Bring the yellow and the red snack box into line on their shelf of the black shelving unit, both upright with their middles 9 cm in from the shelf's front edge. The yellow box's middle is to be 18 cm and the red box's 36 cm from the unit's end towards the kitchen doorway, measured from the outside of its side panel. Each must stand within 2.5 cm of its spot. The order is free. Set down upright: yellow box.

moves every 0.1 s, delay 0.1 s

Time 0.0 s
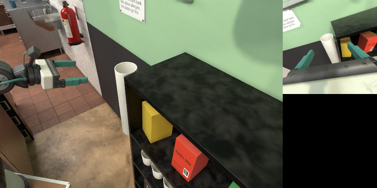C541 R443588385579529554556504417110

hold
R505506505498500501500
R512517512496500503500
R519529518494500505500
R523536521492500506500
R526542520491500506500
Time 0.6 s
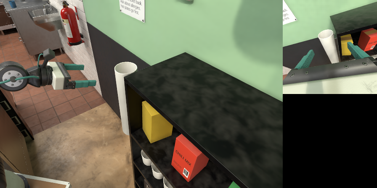C541 R451600392576539551556500417110

R526544513492500505500
R525545501494501503500
R525545489
R524542478499501499500
R522539469500501499500
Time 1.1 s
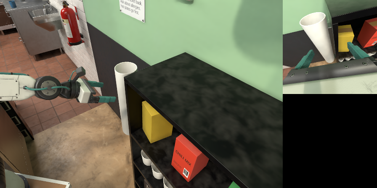C541 R465625391575547546555495416110

R520535465501501499500
R521532463502501500500
R525529463
R530526465
R534523468500501501500
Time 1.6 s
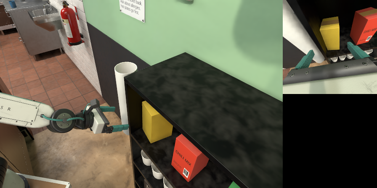C541 R480643370576546547554497416110

R537520470499500502500
R540518472499499502500
R542518473500498502500
R543517473501498501500
R543516473502498499500
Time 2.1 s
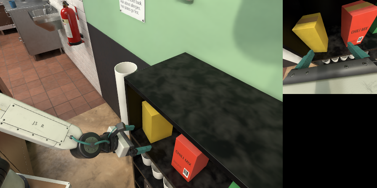C541 R501653356573548549557499418110

R543515474503497498500
R543515476504497497500
R540515476504498495500
R536515474503498495500
R529513477502499496500
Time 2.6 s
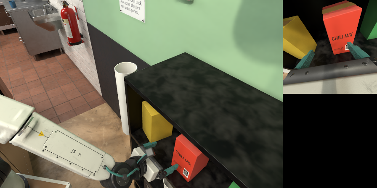C541 R523661343572541556561500421110

R520511483502499497500
R510507491
hold
hold
hold
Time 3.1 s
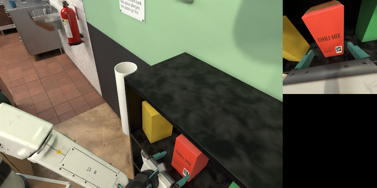C541 R529665338573538557562500421110

hold
hold
R500500499
hold
hold
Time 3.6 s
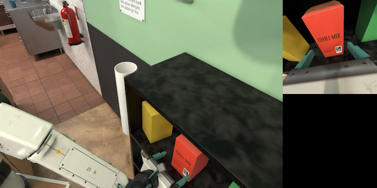C541 R529665338573538557562500421110

R501500501
R507500505
R515500509
R520500513
R521501515
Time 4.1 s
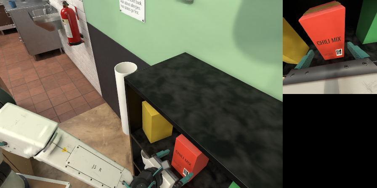C541 R535665341573538557562500421110

R522500517
R522499517
R518499514
R513500511
R507499506
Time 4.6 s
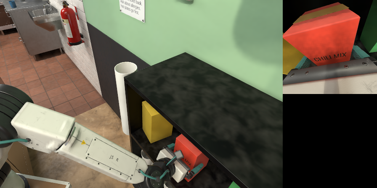C541 R545665350573538557562500421110

R502500502
hold
R500500500500500500486
hold
hold
